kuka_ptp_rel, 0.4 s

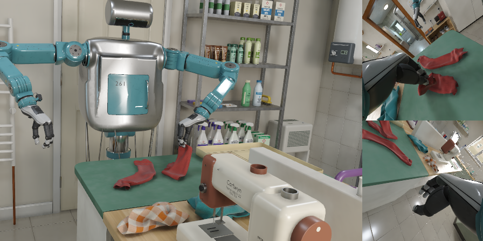R joints 27 90 -43 108 96 -35 -21, 407 -414 1002, 0 0 -100, 84 53 0, 35, tips 15 22 124, 21 72 126, 4 72 126. L joints 83 53 -106 103 115 -28 -49, 439 144 977, 4 -17 -98, -26 95 -17, 0, tips 13 -40 126, 21 -53 126, 2 -52 126. Torso joints 404. Base. Camera 1829 -558 1417, -88 43 -21, 43 90 7

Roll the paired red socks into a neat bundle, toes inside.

R: PTP_REL {A1 0.10, A2 0.19, A3 0.09, A4 0.14, A5 0.16, A6 -0.10, A7 0.03}
R: GRIP(35.4)
L: PTP_REL {A1 2.99, A2 0.14, A3 2.14, A4 -0.21, A5 3.50, A6 -1.43, A7 0.56}
SET_torso({t1 -1.5})
